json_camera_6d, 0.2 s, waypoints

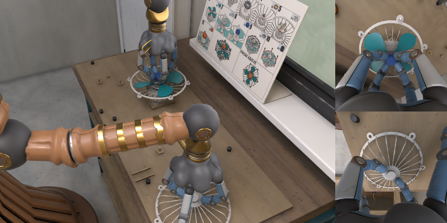R 71 237 902, 0 76 65, 94 22 -25, 38, tips 0 -29 163, 146 0 158, 0 29 163, -143 0 160. L -34 -137 1208, 0 75 66, -94 23 -26, 27, tips 0 23 178, 24 -2 178, -3 -24 178, -23 3 178. Base. Camera 819, 0 -76 -65
{"right": {"position": [0.071, 0.237, 0.902], "rotation": [0.332, -0.614, 0.716, 0.943, 0.217, -0.251], "gripper": 0.038, "thumb": [0.000, -0.029, 0.163], "index": [0.146, 0.000, 0.158], "middle": [0.000, 0.029, 0.163], "ring": [-0.143, 0.000, 0.160]}, "left": {"position": [-0.034, -0.137, 1.208], "rotation": [0.348, 0.616, -0.706, -0.937, 0.226, -0.265], "gripper": 0.027, "thumb": [0.000, 0.023, 0.178], "index": [0.024, -0.002, 0.178], "middle": [-0.003, -0.024, 0.178], "ring": [-0.023, 0.003, 0.178]}, "base": [0.000, 0.000, 0.000]}

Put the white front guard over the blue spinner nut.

{"right": {"position": [0.070, 0.239, 0.902], "rotation": [0.332, -0.614, 0.717, 0.943, 0.218, -0.250], "gripper": 0.042, "thumb": [0.000, -0.030, 0.165], "index": [0.146, 0.000, 0.157], "middle": [0.000, 0.031, 0.164], "ring": [-0.147, 0.000, 0.157]}, "left": {"position": [-0.034, -0.139, 1.207], "rotation": [0.171, 0.648, -0.742, -0.985, 0.109, -0.132], "gripper": 0.012, "thumb": [0.000, 0.005, 0.168], "index": [-0.001, 0.002, 0.163], "middle": [0.003, 0.003, 0.161], "ring": [0.002, -0.002, 0.163]}, "base": [0.000, 0.000, 0.000]}
